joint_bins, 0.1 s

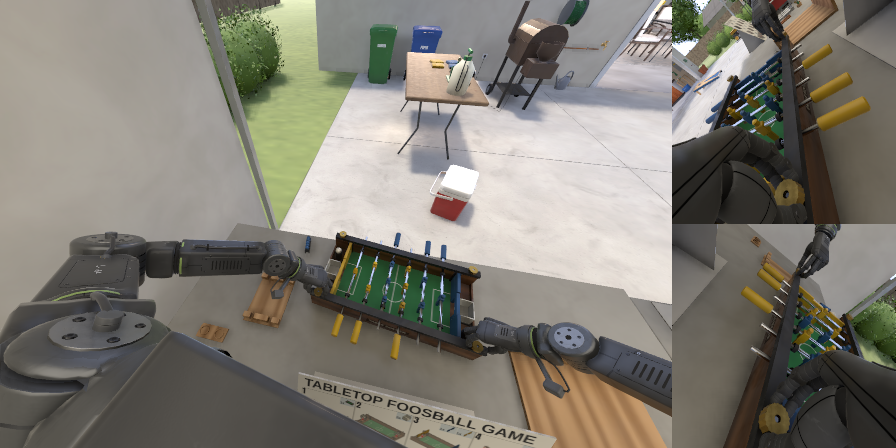R joints 75 64 -123 97 130 -25 -83, 401 -260 101, 0 0 -100, 22 97 0, 21, tips 12 21 105, 20 56 106, 5 54 104, -8 34 48, -18 33 44. L joints 37 63 -77 109 72 -31 -27, 385 189 101, 0 0 -100, -41 91 0, 17, tips 13 -25 104, 21 -54 105, 5 -56 105, -8 -36 47, -18 -35 43. Torso joints 860. Base. Camera 126 28 748, 62 24 -75, 36 -93 0

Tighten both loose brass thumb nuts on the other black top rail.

125 120 136 116 128 100 102 81 128 128 128 128 130 128 128 129 128 128 128 128 128 128 128 128 128 128 128 128 128 128 9 128 128 128 128 128 128 128 128 128 128 128 128 128 128 128 128 128 128 128
